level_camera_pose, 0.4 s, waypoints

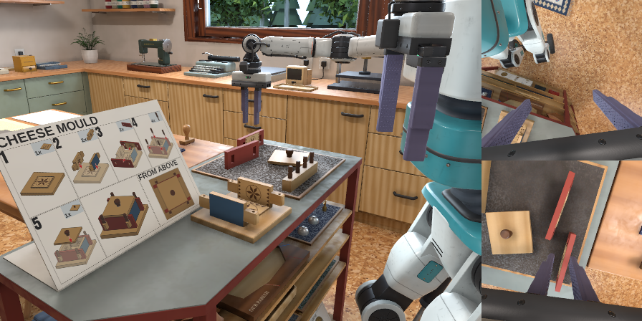R 38 334 1335, 0 100 -1, -89 1 46, 32. L 228 157 537, 0 100 0, -8 0 -100, 128. Base. Camera 462, 0 34 94, 100 0 0
R509583584500600499411501546032 L557539384500600500492500400128 B500500500

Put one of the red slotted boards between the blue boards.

R509590592500600500416500555032
